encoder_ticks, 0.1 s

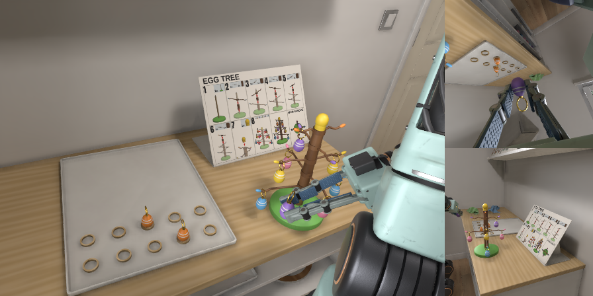R joints 52 24 -15 136 45 77 12, 261 -77 985, 33 79 -52, -92 40 1, 27. Torso joints 357. Base. Camera -60 279 1424, 72 -41 -57, -45 -89 7
2637,2324,1882,3600,2557,2921,2182,27,357,0,0,2048

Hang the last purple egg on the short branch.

2686,2343,1846,3563,2581,2946,2196,17,357,0,0,2048
